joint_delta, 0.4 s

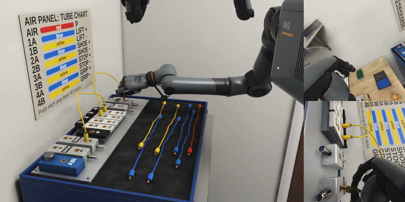R joints -7 34 1 101 9 -22 -22, 601 -477 61, 59 -52 -61, 80 51 33, 0, tips 16 34 108, 25 56 109, 6 45 64, -14 42 57. L joints 71 128 -44 114 -63 73 -164, 421 331 441, 0 0 -100, -100 0 0, 96, tips 17 13 122, 29 -106 123, 6 -107 125, -18 -107 121. Torso joints 796. Base. Camera 460 652 453, 1 -94 -35, -100 -1 0

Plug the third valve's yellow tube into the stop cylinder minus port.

R491486500515485495501501t502506497i500494497m500500500r500500500 L500499500499499500500500 B500500500
